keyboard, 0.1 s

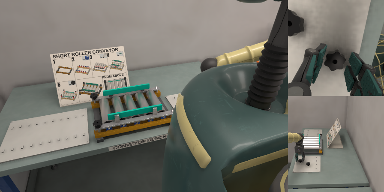R 302 626 812, 0 100 0, 10 0 -99, 48. Base. Camera 659, -1 56 83, 100 2 0

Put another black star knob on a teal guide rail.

> f1 x40
